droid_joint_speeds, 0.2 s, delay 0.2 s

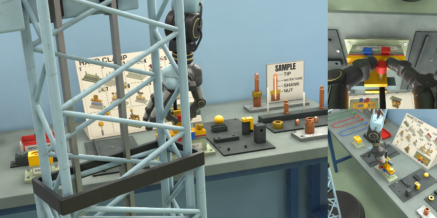R joints 81 63 6 131 -16 -18 -129, 213 -391 136, 18 -3 -98, 40 91 5, 13, tips 0 -20 175, 30 99 175, 0 15 178, -30 96 176. Torso joints 900. Camera -952 478 585, 79 -55 -28, -59 -81 -7

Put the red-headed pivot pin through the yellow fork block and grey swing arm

[-0.06, 0.00, 0.01, -0.04, 0.03, 0.04, 0.04, 1.00, 0.000, -0.045, 0.019, 0.000, 0.000, 0.000, 0.000, 0.072, 0.037, 0.000, 0.000, 0.000, 0.000]
